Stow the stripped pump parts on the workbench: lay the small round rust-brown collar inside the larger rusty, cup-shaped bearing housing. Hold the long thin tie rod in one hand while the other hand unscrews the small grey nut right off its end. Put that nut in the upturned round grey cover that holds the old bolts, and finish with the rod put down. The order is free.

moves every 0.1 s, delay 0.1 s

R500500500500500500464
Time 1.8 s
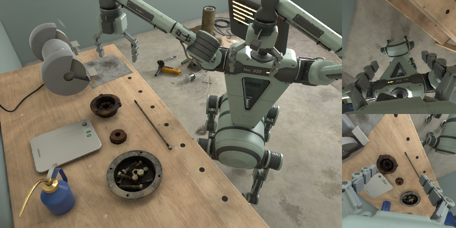C544 R454621449500600500597500474116e527598429 L569621426500600500403500526116e640599399

R500503494500497500500e504498500
R500507484500492500500e510495501
R499512472500486500500e515491503
R498518462500481500500e518488506
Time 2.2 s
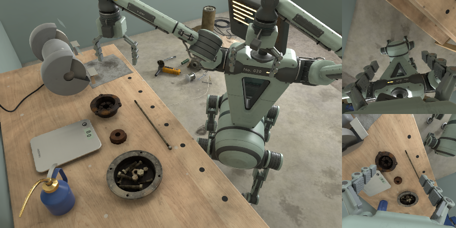C544 R454623444500600500598500483115e529597429 L569621426500600500403500526116e640598399

R499524456500479500500e515494502
R499528454500478501500e509506494
R498532454499478501500
R499535456499479500500
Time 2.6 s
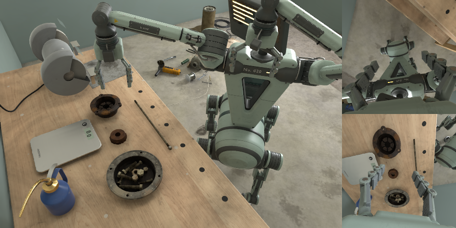C544 R453634425500600501599500516080e535596429 L569621425500600500403500526116e640599399

R499536460499480500500
R499536464499482500500
R499530471499486501500
R499523478499489501500
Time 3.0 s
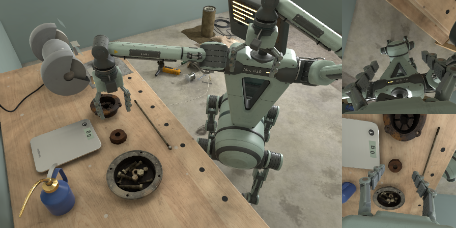C544 R453650407501600501590499543080e535603424 L569621425500600500403500526116e640599399

R500513487499493500500
R499505496
hold
hold
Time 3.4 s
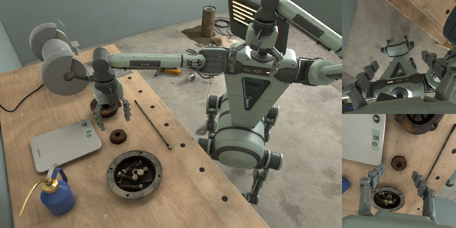C544 R453655403500600500586500551080e535607422 L569621425500600500403500526116e640599399

R500501500500500500490
R500505500
R500511500
R500518500e503504497
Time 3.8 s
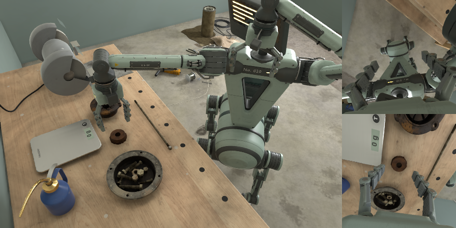C544 R453657403500600500586500551080e535607421 L569621426500600500403500526116e640599399

R500523500e503506496
R500522500e503507496
R500518500
R500512500
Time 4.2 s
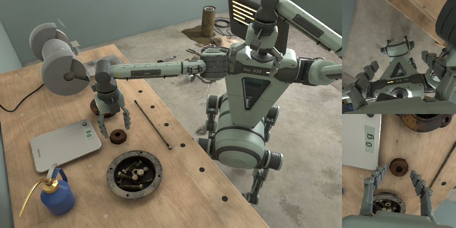C544 R452666403500600500586500551070e536610420 L569621425500600500403500526116e640599399

R500507500
R500503500
hold
hold
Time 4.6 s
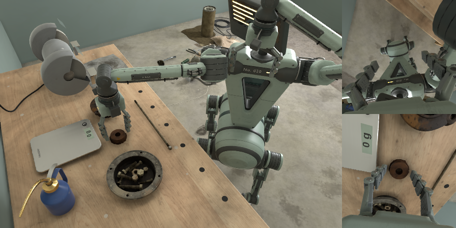C544 R452669403500600500586500551070e536611419 L569621426500600500403500526116e640599399

R500500500500500500460
R500500500500500500460
R500500500500500500460
hold
R500500500500500500460
R500500500500500500490
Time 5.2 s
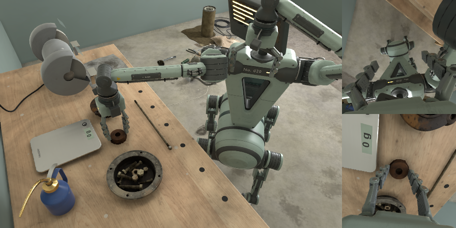C544 R453669403500600500586500551055e536611419 L569621426500600500403500526116e640599399

R500500500500500500490
R500500500500500500490
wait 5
R500494500
R499487502
R496477509
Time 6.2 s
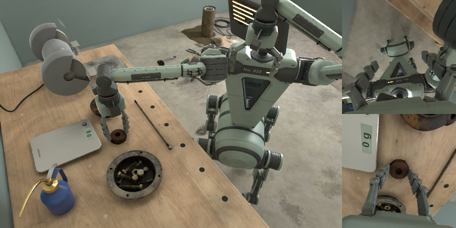C544 R453668403500600500586500551054e536611419 L569621425500600500403500526116e640599399

R492469517
R488470526
R484476534
R482486538
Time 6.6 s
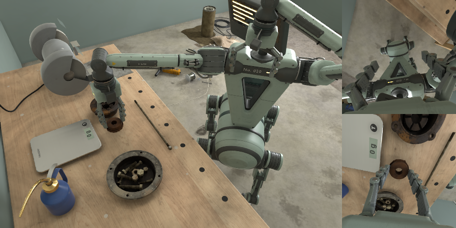C544 R449657410500600500586500551054e533606422 L569621425500600500403500526116e640599399

R482494540e485489511
R481500542e484490511
R481501542e482493511
R484501534e484495509
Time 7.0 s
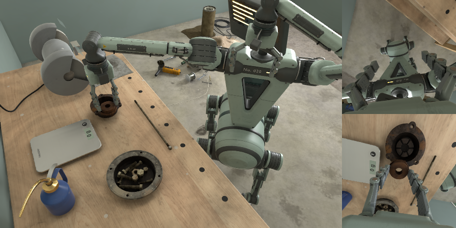C544 R441654428500600500586500551054e525601427 L569621425500600500403500526116e640598399

R489499524e489496507
R495499512e495499503
R499499503e499500501
hold
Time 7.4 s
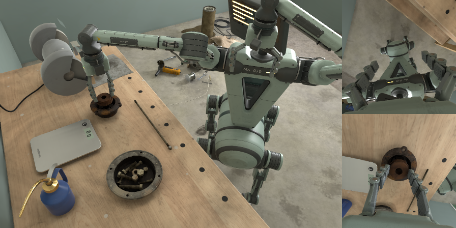C544 R436654439500600500586500551054e520599431 L569621426500600500403500526116e640599399

hold
R500503500
R500508500
R500512501
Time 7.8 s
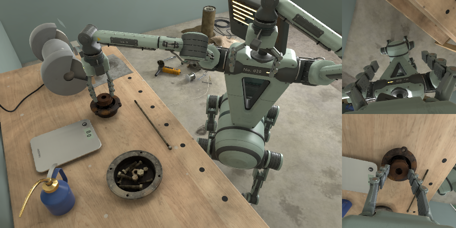C544 R435656439500600500586500551054e520600430 L569621425500600500403500526116e640599399

R501512501
R501510500
R500508500500500500515
R500504500500500500508
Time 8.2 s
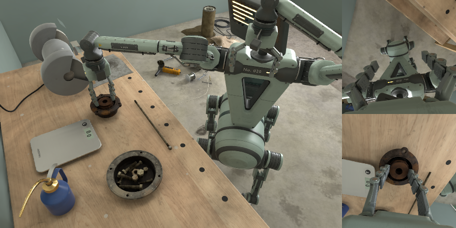C544 R436661439500600500586500551054e520601429 L569621425500600500403500526116e640599399

hold
hold
hold
hold
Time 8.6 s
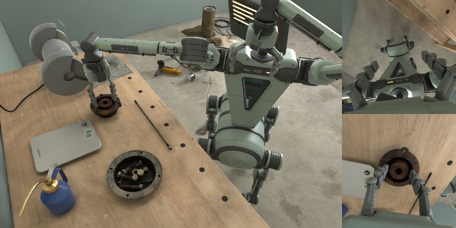C544 R436662439500600500586500551063e520602429 L569621425500600500403500526116e640599399

R500494500 L499503489503501505460e513504496
R501488500 L497506477506502511460e528509491
R507482498 L497509464509503516460e540516487
R514481497500500500463 L495512455510504520500e542530482
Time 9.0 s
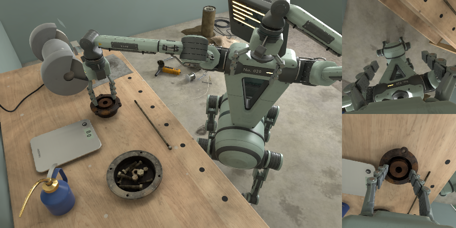C544 R436658439500600500586500551063e520601429 L568623419489599506405488527116e646600397

R524486495 L492513452511504524500e536544478
R533493492 L487513452512504525460e529551479
R537498492 L480514453513504528460e520555481
R538501492 L474516454513504530460e514560484
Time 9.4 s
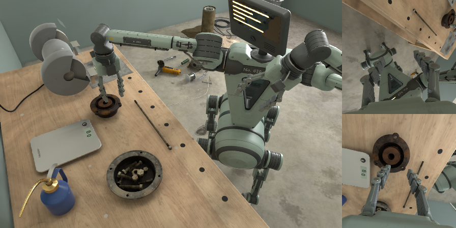C544 R450653436500600500586500551038e535598427 L562629395451582529422444527074e664624386

R538504492 L467516458513503531460e503561487
R538507492 L462515463513503531466e494561491
R537510492e519504498 L458514470512503530500e483557494
R536512492e536503501 L456513476511502529500
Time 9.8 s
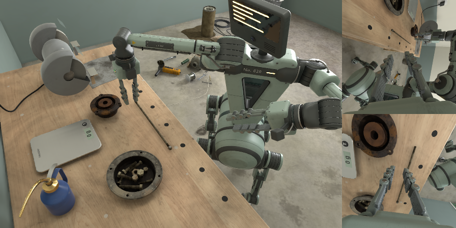C544 R465655433500600499586500551026e548600425 L549635379425550544452414517030e663644382

R529511494501501500500e532481518 L453512482510501527500
R520507496e520461535 L454510486509500525500
R510503498e508470528 L461508492507500521500
R503500499500499500500 L471506494506499515500
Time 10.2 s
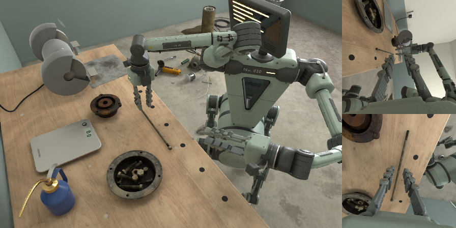C544 R476659431500600500587500550026e561592433 L529641371414511550489401504029e649667383

L484503496504499508500
hold
hold
hold
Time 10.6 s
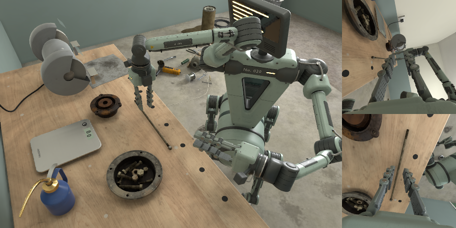C544 R477659431500600500586500551026e561590435 L524642370413500550500400500029e641674385

R500506500500500500495
R500513500
R500520500
R501523501e496498501
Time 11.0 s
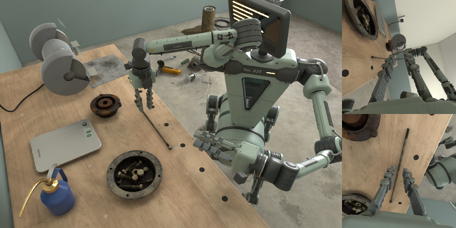C544 R476663431500600500586500551021e561591434 L524642370413500549500400500029e642674385

R501521501500501500500e494491507
R500516501e494490508
R500511501e495493507
R500507500e496495506
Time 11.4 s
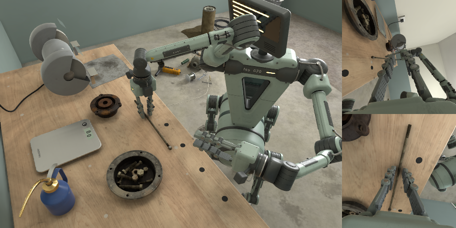C544 R477672431500600501587500550021e559588436 L524642370413500549500400500029e642674385

hold
R500501500
hold
R500501500500500500490
R500501500500500500490
R500501500500500500490
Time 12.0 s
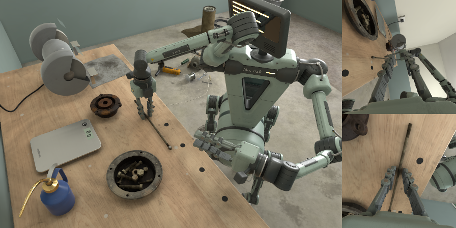C544 R477673431500600500587500550021e558587437 L524642370413500549500400500029e642674385

hold
R500501500500500500487
hold
hold
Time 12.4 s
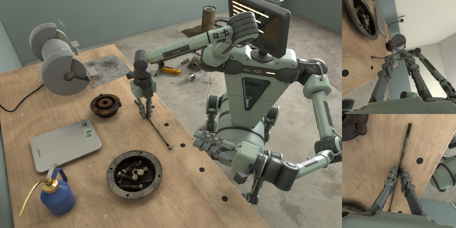C544 R477673431500600500587500550008e558587437 L524642370413500549500400500029e642674385

hold
hold
hold
R500494500
R499486499500499500500
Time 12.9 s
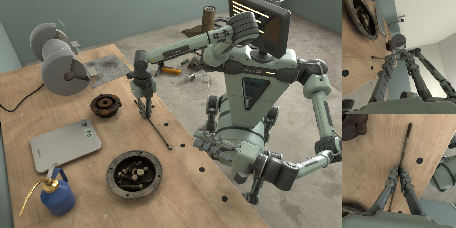C544 R477673431500600500587500550007e558587437 L524642370413500549500400500029e641674385

R498476495500497500500
R498469490499495500500
R496465482499491500500e497492508
R493463475500488500500e491492507
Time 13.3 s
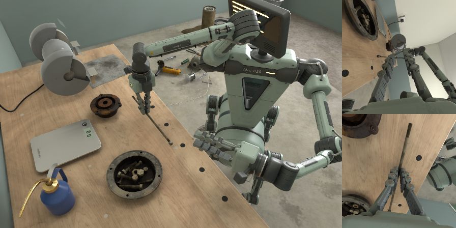C544 R476663429500600500584500554007e559586439 L524642370413500549500400500029e641674385

R492464470500485499500e486494504
R492467467500483499500e483495503
R491471465499482500500
R490475463499482500500
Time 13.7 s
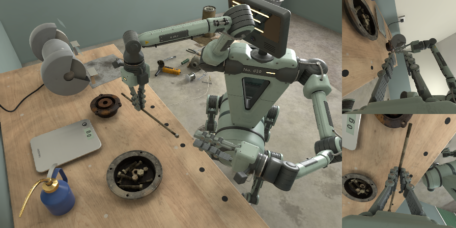C544 R472646414500600501567499574007e552583441 L524642370413500549500400500029e642674385

R491483469499485500500
R493490477499488500500
R497495488
R500498497499498500500
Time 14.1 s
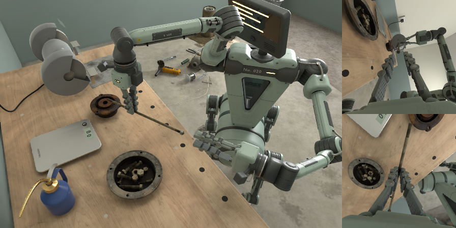C544 R469639402500600501551499586007e545584440 L524642370413500549500400500029e642674385

hold
hold
R500500500 L495500504
L490500507
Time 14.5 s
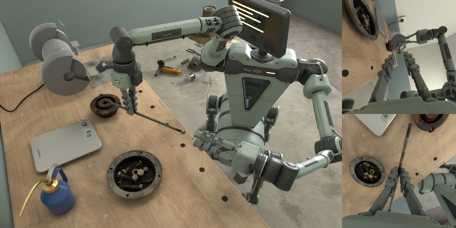C544 R469639401500600500549500587007e545584440 L523642370413500549500400500029e641674385

L486500509
L484500510
L485500509
L487499508
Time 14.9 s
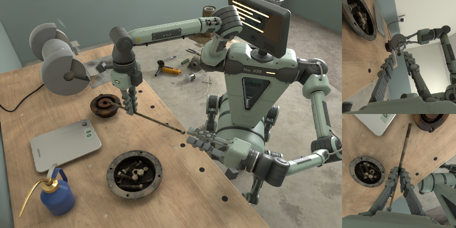C544 R469639401500600500549500587007e545584440 L518642374413500550500400500029e638674385

L491500505
L493500504
hold
hold
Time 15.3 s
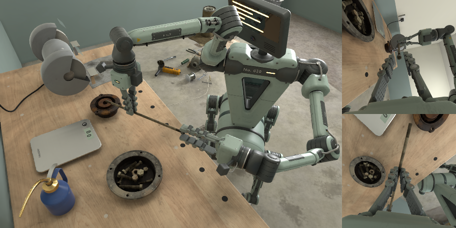C544 R469639401500600500549500587007e545584440 L513642376413500550500400500029e635674386

L501500500499500500471
hold
L500500500
hold
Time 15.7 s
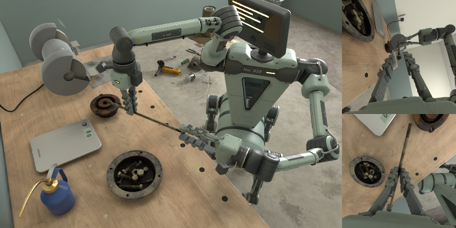C544 R469639401500600500550500587007e545584440 L513642376413500550500400500029e635674386

hold
hold
hold
hold
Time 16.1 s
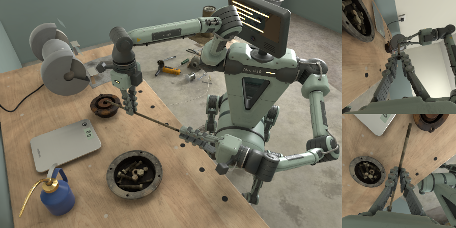C544 R469639401500600500550500587007e545584440 L513642376413500550500400500013e635673386

hold
hold
L500500500520500489500
L500500500539500477500
L500500500545500474500
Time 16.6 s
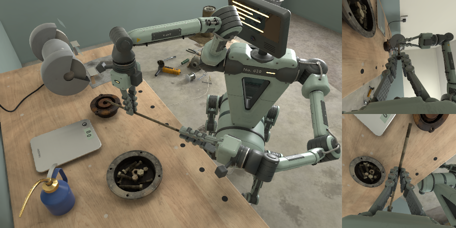C544 R469639401500600500550500587007e545584440 L513642376413500550488403479012e635673386

L500500500545499474500e509486495
L501500500545499474500
L501499500545500474500
L500499500545500474500
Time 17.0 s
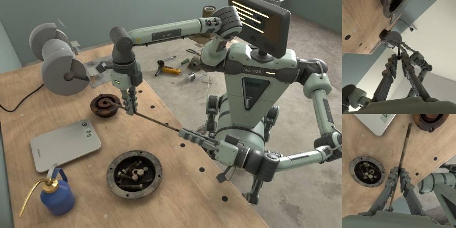C544 R469639401500600500549500587007e545584440 L513642376413500549457450425012e639667384

L500500500545500474500
L500500500544500474500e507484498
L500500500545499474500
L501500500545500474500
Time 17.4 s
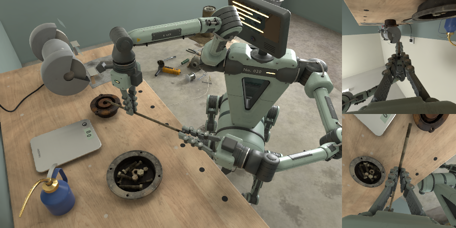C544 R469639401500600500549500587007e545584440 L513642376413500549454537419012e642660382

L501500500545500474500e505481498
L500500500545500474500
L500500501544500474500
L500500500545500474500
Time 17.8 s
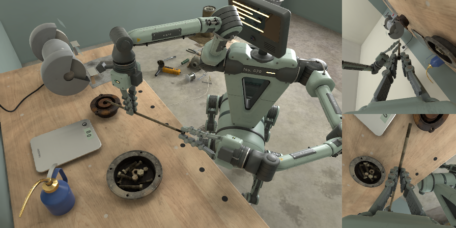C544 R469639402500600500549500587007e545584440 L513642376413500549477588459012e643654382

L501500500545500474500
L501500500545500474500
L500499500545500474500e501481501
L500499500544500474500
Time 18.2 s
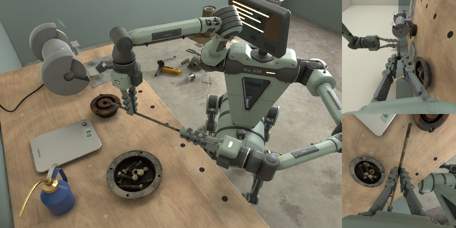C544 R469639401500600500549500587007e545584440 L513642376413500549516595528012e644647382

L500500500544500474500
L500500500545500474500
L500500500545500474500e498481503
L500500500545500474500
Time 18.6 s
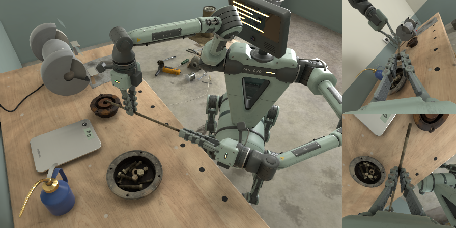C544 R469639401500600500550500587007e545584440 L513642376413500549546534582012e644637382

L500500500545500474500
L501500500545500474500
L501500500542500476515
L500499500525500485511
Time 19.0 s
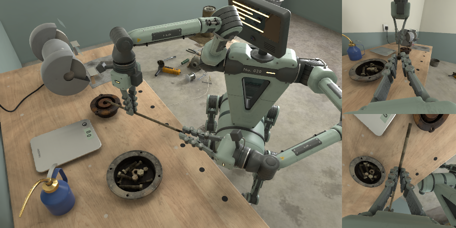C544 R469639401500600500549500587007e545584440 L514642376413500549546465582012e643632383

L500500500508500495500
hold
hold
hold
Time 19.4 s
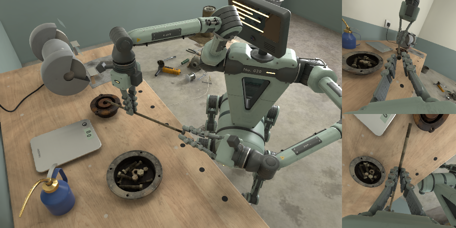C544 R469639401500600500549500587007e545584440 L514642376413501549542450575023e642630384

hold
hold
L500500500481500511500e501504499
L500500500461500522500
L500500500455500526500
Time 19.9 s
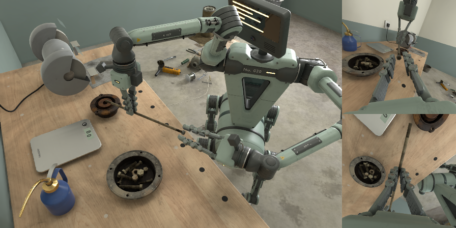C544 R469639401500600500549500587007e545584440 L514642376413500549545462581023e642631384

L500500500455501526500
L500500500455500526500e503513498
L500500500455500526500
L500500501455500525500
